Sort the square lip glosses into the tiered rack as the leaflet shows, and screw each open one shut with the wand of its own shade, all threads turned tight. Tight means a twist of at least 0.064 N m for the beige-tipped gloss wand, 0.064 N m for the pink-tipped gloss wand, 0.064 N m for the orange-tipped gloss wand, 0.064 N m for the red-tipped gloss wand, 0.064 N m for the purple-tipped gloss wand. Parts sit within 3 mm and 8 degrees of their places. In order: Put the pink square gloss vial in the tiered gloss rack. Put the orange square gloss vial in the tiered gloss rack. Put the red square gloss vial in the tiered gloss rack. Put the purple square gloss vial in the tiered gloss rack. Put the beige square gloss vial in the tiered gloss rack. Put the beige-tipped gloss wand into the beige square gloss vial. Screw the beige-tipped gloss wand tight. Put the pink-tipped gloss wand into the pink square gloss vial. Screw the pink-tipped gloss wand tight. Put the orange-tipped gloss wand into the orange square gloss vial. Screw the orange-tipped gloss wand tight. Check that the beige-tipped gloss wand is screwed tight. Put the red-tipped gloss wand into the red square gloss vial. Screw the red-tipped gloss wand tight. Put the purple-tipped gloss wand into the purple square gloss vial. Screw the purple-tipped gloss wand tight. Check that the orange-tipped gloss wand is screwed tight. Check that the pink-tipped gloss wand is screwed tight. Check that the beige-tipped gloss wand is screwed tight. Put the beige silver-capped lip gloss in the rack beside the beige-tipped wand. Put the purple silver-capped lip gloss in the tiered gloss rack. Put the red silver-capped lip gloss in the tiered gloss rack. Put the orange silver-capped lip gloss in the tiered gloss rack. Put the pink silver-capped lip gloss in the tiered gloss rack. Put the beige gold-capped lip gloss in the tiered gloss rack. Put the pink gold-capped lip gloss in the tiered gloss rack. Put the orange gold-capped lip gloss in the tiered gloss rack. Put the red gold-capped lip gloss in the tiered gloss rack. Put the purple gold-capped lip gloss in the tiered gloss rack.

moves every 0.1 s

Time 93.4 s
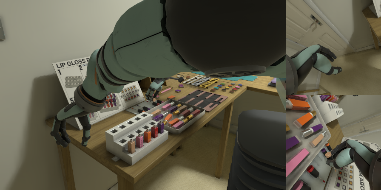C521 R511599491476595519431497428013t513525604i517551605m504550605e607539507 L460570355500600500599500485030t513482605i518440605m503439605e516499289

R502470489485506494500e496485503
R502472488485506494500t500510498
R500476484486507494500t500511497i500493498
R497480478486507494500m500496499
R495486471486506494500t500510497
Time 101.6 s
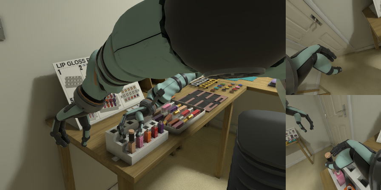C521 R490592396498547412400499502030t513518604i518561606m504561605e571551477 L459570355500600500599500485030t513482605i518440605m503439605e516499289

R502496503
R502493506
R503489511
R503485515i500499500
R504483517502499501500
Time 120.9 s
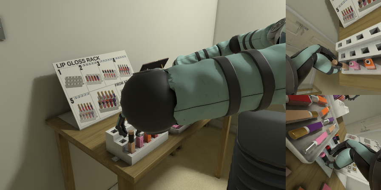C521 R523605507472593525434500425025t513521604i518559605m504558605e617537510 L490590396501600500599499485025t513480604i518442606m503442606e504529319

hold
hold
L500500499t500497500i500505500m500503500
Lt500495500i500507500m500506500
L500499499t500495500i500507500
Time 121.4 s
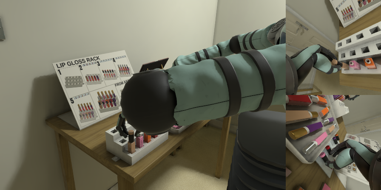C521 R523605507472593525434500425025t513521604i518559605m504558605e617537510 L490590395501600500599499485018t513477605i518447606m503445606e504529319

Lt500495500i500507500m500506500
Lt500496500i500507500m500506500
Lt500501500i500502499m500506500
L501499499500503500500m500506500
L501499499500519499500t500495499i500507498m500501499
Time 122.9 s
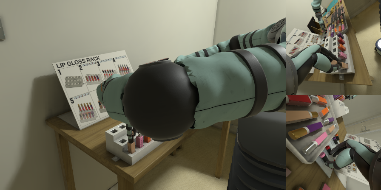C521 R523605507472593525434500425025t513521604i518559605m504558605e617537510 L491590395500600498472498404009t513474604i519452606m503452605e506523307

L501499499501545498500
L501499499500545499500
L501499499500544500500
L501499499500544500500
L501498499500544500500m501505498e497500545
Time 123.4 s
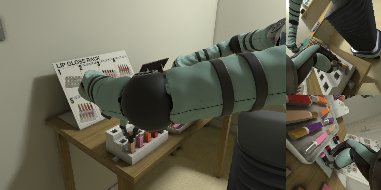C521 R523605507472593525434500425025t513521604i518559605m504558605e617537510 L491591394500600500410500457009t513474604i519453606m503452605e504531323

L501499499499544500500
L500499499499543500500t501488497i498509497
L500498499499528500500t500496499i499503499m500502499
Lt500501500i500499500m499500500
L501499498t500501500m500499500
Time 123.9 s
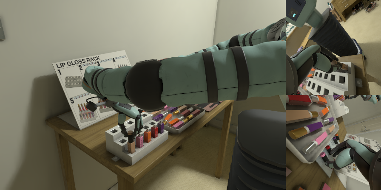C521 R523605508472593525434500425025t513521604i518559605m504558605e617537510 L490590394500600499400500506011t513475605i519451606m502451606e504530339

Lt500501500i500498500m500498500
Lt500502500i500498500m500497500
Lt500505499i500494499m500494499
Lt500507500i500489499m501490499
Lt500505500i499492499m501493500
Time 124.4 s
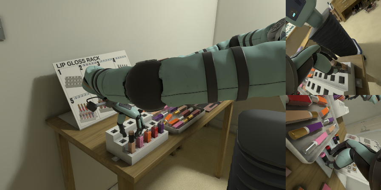C521 R523605507472593525434500425025t513521604i518559605m504558605e617537510 L490591394500600499400500506025t513481604i519443606m503442605e504530339

Lt500501500i499496500m501497500
L501498498501498500500t500499500
L501499498500481500500
L502499498500462500500
L502499498500453500500e498499458
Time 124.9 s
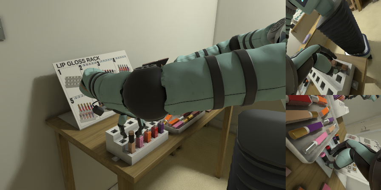C521 R523605507472593525434500425025t513521604i518559605m504558605e617537510 L491591394500600498405500468027t513481604i518441606m503441605e503531332

L501499498500450500500
L501498499501450500500
L501497500501450501500
L501499499500450501500e506485467
L500499499500451501500
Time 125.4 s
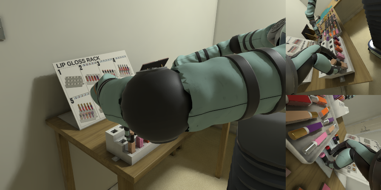C521 R523605507472593525434500425025t513521604i518559605m504558605e617537510 L491591394500600497472497404027t513481604i518441606m503441605e505526309

L501498500501454501500
L502498500501458500500
L503498500501459500500e501498495
L502499501501457500500
L499498501501453501500
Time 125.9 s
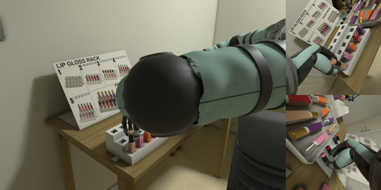C521 R523605507472593525434500425025t513521604i518559605m504558605e617537510 L491591395503600498553497415027t513481604i518441606m503441605e506521305

L499497500500451502500
L500498500500450502500
L500498501500450501500
L500498500499459501500
L500499500498478502500
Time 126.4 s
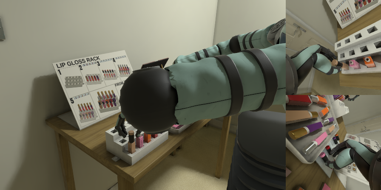C521 R523605507472593525434500425025t513521604i518559605m504558605e617537510 L490590396501600501599499483027t513481604i518441606m503441605e504528317

L501499499499494501500
hold
hold
hold
hold
L501498499t500497500i500504500m500502500
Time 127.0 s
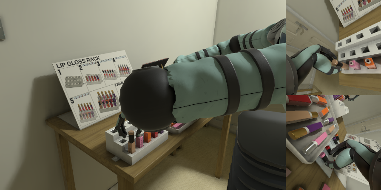C521 R523605507472593525434500425025t513521604i518559605m504558605e617537510 L490590395501600500599499485026t513480604i518441606m503441605e503528319

Lt500495500i500506500m500505500
Lt500495500i500506500
Lt500496500i500506500m500505500
Lt500496500i500506500m500505500
Lt500498500i500503500m500505500
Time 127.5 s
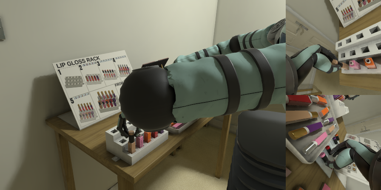C521 R523605507472593525434500425025t513521604i518559605m504558605e617537510 L490590395501600500599499485014t513475605i518449606m503449605e503528319

L501499499500503500500t500501500i499501499m500505500
L501499499500518500500m500505500
L502499498500535500500t500494499i499506499m500500499
L502499497500543499500t500486497i500509498m500500499
L501499498501544499500t501481494i500513496m500502498
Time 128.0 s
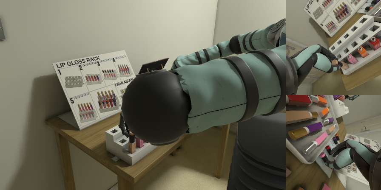C521 R523605507472593525434500425025t513521604i518559605m504558605e617537510 L491590395501600498578498437011t513474605i518450606m503451605e505527310

L501499498501544499500t501482494i499514495m500504498e505486481
L502499498501545499500i499515495m500505498
L502499498501544499500
L500499498501542499500t499484495i499516494
L499499498501542500500t497485495
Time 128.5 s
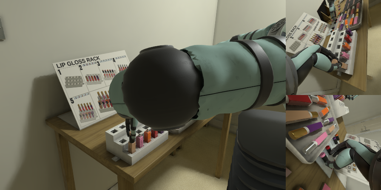C521 R523605507472593525434500425025t513521604i518559605m504558605e617537510 L491591395501600498506498400008t517472604i519449607m503452604e506519305

L500499498501544500500
L502498498501545498500
L502498498501545498500t494485494m501502499
L501499499501544499500
L500499499500544500500t494486495i499509496m501507497
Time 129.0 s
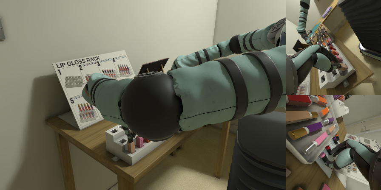C521 R523605507472593525434500425025t513521604i518559605m504558605e617537510 L491591394501600499429500430002t514469603i518460603m503448606e504529315

L500498499500544500500i499503499m501511496
L500498500500544500500t497491497i499504499m501510496e497500544
L499499500500544501500t501488496i499505498m501507497
L499499501499542501500
L499498501499527501500t499494498i500501499m500502499
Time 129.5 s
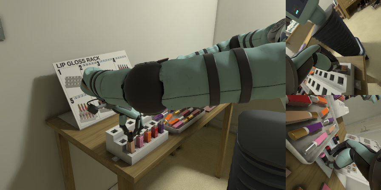C521 R523605507472593525434500425025t513521604i518559605m504558605e617537510 L491591394501600500400501502000t516466603i517458604m504452605e503530336

L500498501499510501500t497505500i500492501m500495500
Lt496513501i500486501m500490500
Lt496515502i500486501m500490500
Lt497514502
Lt499506500
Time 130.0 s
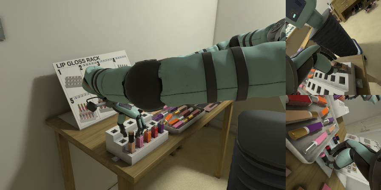C521 R523605507472593525434500425025t513521604i518559605m504558605e617537510 L491590394501600499400501507026t512480605i517442605m503441605e504530339

Lt500501500
L501499498500497500500
L501499498500481500500
L501499498500461501500m500501500
L502499498500452501500e499499458
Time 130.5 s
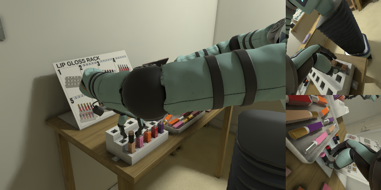C521 R523605508472593525434500425025t513521604i518559605m504558605e617537510 L491591394500600498406499467026t513480604i517441605m503441605e503530331

L502498498500450500500
L501498499501450500500
L501498500501450500500e505491461
L501498500501450500500
L501499500500451501500
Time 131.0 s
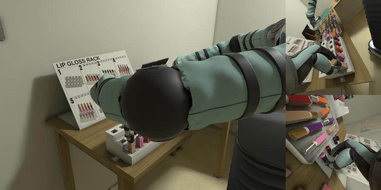C521 R523605507472593525434500425025t513521604i518559605m504558605e617537510 L491591394501600497472498404026t513480604i517441605m503442605e505525309

L502499500500454501500
L502498500501458500500
L503498500501459500500e502500494
L502498501501457501500
L500498501501453501500
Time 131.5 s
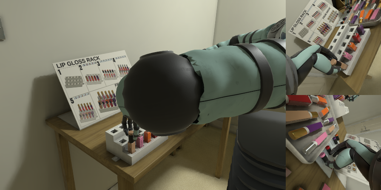C521 R523605507472593525434500425025t513521604i518559605m504558605e617537510 L491591395502600498553497415026t513480604i517441605m503442605e506521305

L500498500501451501500
L500498500500451502500
L500498501499451502500
L500498501499458501500
L500498500499478501500
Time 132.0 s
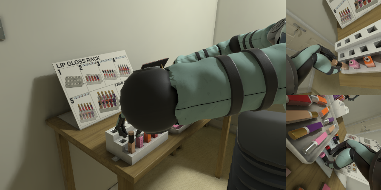C521 R523605507472593525434500425025t513521604i518559605m504558605e617537510 L490590396502600501599498483026t513480604i517441605m503442605e504528317

L501499499499494501500
hold
hold
hold
Lt500498500i500502500m500501500
Lt500495500i500505500m500504500
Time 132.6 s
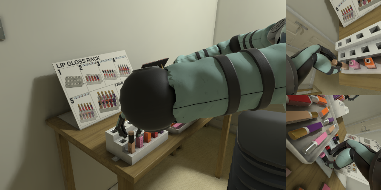C521 R523605507472593525434500425025t513521604i518559605m504558605e617537510 L490591395501600500599499485025t513480604i517442605m503442605e503528319

Lm500504500
Lt500496500i500505500m500504500
Lt500496500i500505500m500504500
Lt500496500i500505500m500504500
L501498499500501500500t500501500i500501500m500504500
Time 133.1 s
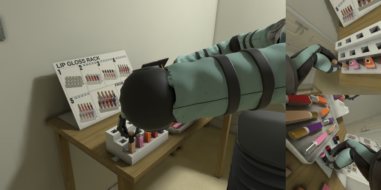C521 R523605507472593525434500425025t513521604i518559605m504558605e617537510 L490591395501600500599499485014t513475605i517448606m503448605e503528319

L501498499500512500500m500505500
L501499498500525500500t500496499i500504499m500500499e503496480
L501499498501532500500t501486496i500509497m500501499
L501499498501534500500t501479493i500513495m500503498
L501499498501534499500t501477492i499516494m500506498
